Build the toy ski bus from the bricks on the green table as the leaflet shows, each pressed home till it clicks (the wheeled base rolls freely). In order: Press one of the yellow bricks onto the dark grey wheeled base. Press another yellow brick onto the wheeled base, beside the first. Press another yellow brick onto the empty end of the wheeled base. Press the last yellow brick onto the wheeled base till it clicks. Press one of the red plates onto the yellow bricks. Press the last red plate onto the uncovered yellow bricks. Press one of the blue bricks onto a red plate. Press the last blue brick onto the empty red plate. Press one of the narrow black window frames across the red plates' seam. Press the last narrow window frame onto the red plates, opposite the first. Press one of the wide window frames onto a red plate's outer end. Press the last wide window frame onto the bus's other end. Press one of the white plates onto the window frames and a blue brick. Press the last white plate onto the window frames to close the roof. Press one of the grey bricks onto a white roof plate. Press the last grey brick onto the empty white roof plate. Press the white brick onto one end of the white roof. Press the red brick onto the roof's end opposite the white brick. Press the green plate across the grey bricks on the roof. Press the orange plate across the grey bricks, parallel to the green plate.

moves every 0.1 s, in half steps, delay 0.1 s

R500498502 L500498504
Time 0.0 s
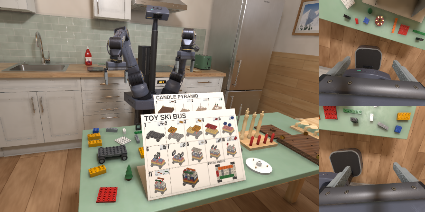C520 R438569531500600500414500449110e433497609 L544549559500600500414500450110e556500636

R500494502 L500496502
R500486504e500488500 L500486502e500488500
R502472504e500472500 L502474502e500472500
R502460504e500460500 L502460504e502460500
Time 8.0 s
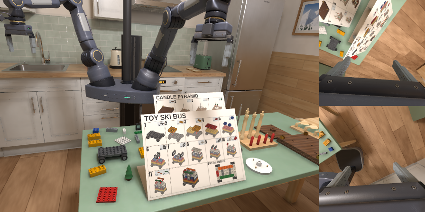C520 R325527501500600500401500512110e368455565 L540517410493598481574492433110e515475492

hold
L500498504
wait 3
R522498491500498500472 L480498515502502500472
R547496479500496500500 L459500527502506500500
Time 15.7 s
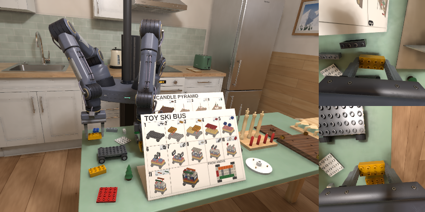C520 R426618458500600500405500468063e387496485 L487620442500600500521500402062e489490476

R478424573 L438462484500566500500
R476454585500502500500 L432472482500566500500
R480478571 L427484480500568502500e492508494
R489492548502502500500e490484516 L428490482500568502500e492516490
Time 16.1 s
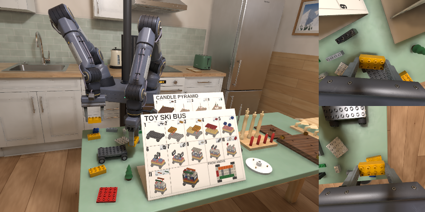C520 R422602474500600499405500469063e383478498 L473611438500600500469500405062e486487478

R497498526 L429494480500568500500e488520488
R498500510 L431496480500566500500
L429498480500568502500
L429502480500566502500
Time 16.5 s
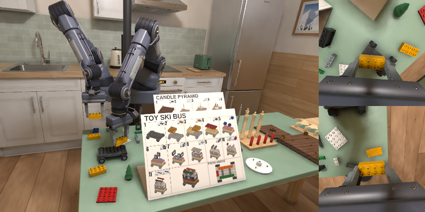C520 R421602478500600500405500470063e382478498 L457610433500600501426500433062e483492476

L442512481498558500500
L454522483498550500500
L476528491500530502500
L492528496
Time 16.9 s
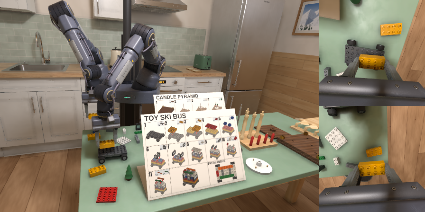C520 R420602478500600500405501470063e382478498 L446614429500600501405500468062e480500472

L500518502
L502506502498500500500
hold
hold
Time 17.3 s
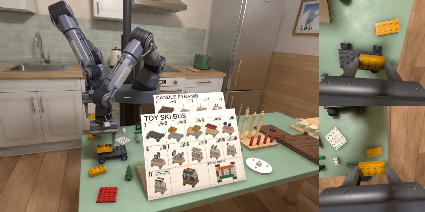C520 R421602478500600500405500470063e382478498 L446618429499600500405499470062e479502472

L502502502502500498500
L504508500
L504508500
L502506500
